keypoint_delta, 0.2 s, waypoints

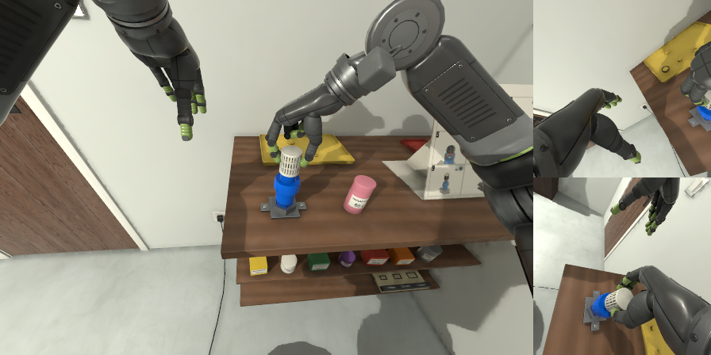R 56 190 301, 0 100 0, -92 0 39, 35, tips 15 22 124, 24 71 125, 6 72 125, -10 40 58, -21 39 53. L -121 118 303, 0 100 0, 13 0 -99, 96, tips 15 12 123, 21 -106 124, 4 -106 125, -13 -107 122, -28 -104 102. Base. Head -8 22. Camera 1183, 2 63 78, 100 -4 0

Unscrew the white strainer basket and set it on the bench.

R499497500488500506514500495t501517496i499490498m500492497r500501499l500501499 L500500500500500500500500500
